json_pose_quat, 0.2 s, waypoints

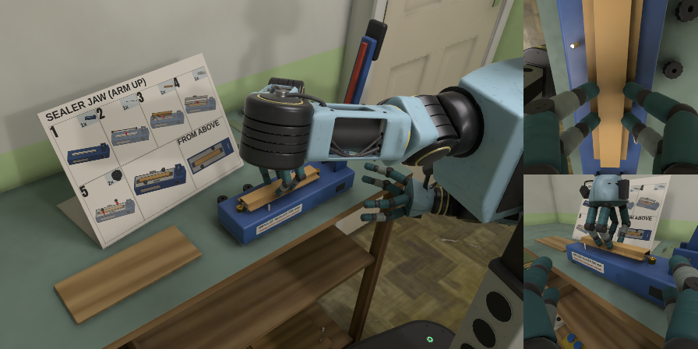R 205 196 93, 56 83 -2, 83 -56 1, 112, tips 19 -66 131, 19 66 131, -19 66 131, -19 -66 131. L 311 360 83, 0 -2 -100, 97 26 0, 22, tips 19 19 130, 19 -19 130, -19 -19 130, -19 19 130. Base. Camera -430 750 757, 71 -33 -62, -39 -92 4
{"right": {"position": [0.205, 0.196, 0.093], "rotation": [0.328, -0.628, -0.337, -0.620], "gripper": 0.112, "thumb": [0.019, -0.066, 0.131], "index": [0.019, 0.066, 0.131], "middle": [-0.019, 0.066, 0.131], "ring": [-0.019, -0.066, 0.131]}, "left": {"position": [0.311, 0.360, 0.083], "rotation": [0.007, 0.608, 0.794, -0.006], "gripper": 0.022, "thumb": [0.019, 0.019, 0.130], "index": [0.019, -0.019, 0.130], "middle": [-0.019, -0.019, 0.130], "ring": [-0.019, 0.019, 0.130]}, "base": [0.000, 0.000, 0.000]}

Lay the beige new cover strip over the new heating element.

{"right": {"position": [0.206, 0.196, 0.092], "rotation": [0.328, -0.627, -0.338, -0.620]}, "left": {"position": [0.312, 0.360, 0.080], "gripper": 0.007, "thumb": [0.019, 0.009, 0.126], "index": [0.019, -0.002, 0.124], "middle": [-0.019, -0.003, 0.124], "ring": [-0.019, 0.003, 0.125]}}
